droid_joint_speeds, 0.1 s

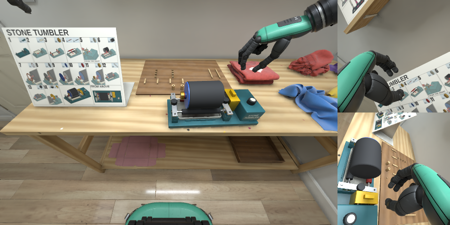R joints 113 69 -80 93 121 -74 -45, 554 -265 194, 12 7 -99, 36 93 11, 22, tips 15 28 124, 23 65 125, 6 65 125, -10 40 66, -21 40 59. L joints 145 76 -94 114 64 -73 49, 574 336 353, 48 9 -87, -86 -15 -49, 38, tips 15 -20 125, 24 -73 125, 6 -73 125, -10 -40 66, -21 -39 59. Torso joints 144. Base. Head 0 34. Camera 200 0 376, 65 0 -76, 0 -100 0

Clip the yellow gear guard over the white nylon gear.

[0.12, 0.23, 0.08, 0.29, -0.30, 0.31, 0.69, 0.76, 0.000, 0.000, 0.000, 0.000, 0.000, 0.000, 0.000, 0.000, 0.000, 0.000, 0.000, 0.000, 0.000, 0.000, 0.000, 0.00, 0.00, 0.00, 0.00, 0.00, 0.00, 0.00, 0.61, 0.000, 0.000, 0.000, 0.000, 0.000, 0.000, 0.000, 0.000, 0.000, 0.000, 0.000, 0.000, 0.000, 0.000, 0.000, 0.000, 0.000, 0.000, 0.00, 0.00, 0.00]
